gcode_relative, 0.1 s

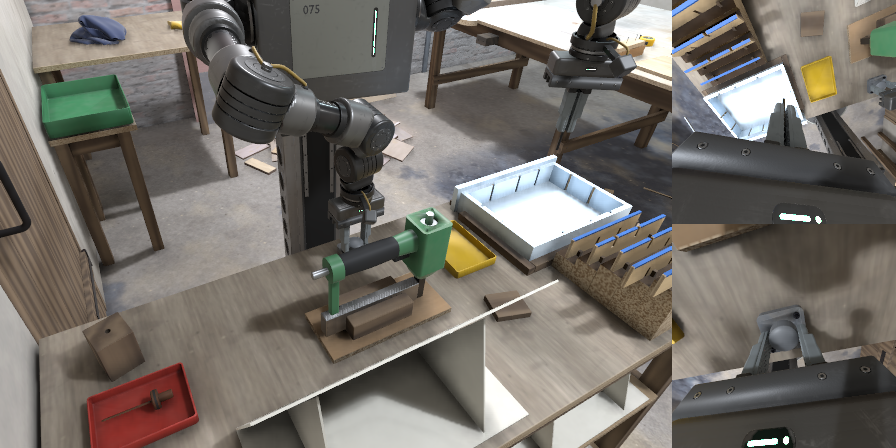R 374 -42 33, 0 0 -100, 17 -99 0, 37. L 500 305 327, 0 0 -100, -42 -91 0, 3. Base. Camera 1093 -322 687, -75 25 -61, 31 95 1

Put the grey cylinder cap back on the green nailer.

T1 G91 G1 X0.0 Y0.0 Z3.0 A0.0 B0.0 C0.0 S0.0
T2 G91 G1 X0.0 Y0.0 Z0.0 A0.0 B0.0 C0.0 S0.0
